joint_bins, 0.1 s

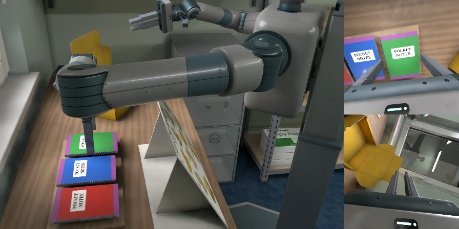R joints 63 55 -57 124 55 -30 -72, 658 -105 1113, 63 75 -18, -1 24 97, 20. L joints 93 54 -105 109 -93 77 -90, 568 317 843, 0 0 -100, 58 -82 0, 128. Torso joints 659. Base. Camera -84 1063 1492, 37 -78 -50, -90 -44 3

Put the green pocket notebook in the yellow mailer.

128 128 128 128 128 128 128 39 127 128 128 128 127 127 128 255 128 128 128 128
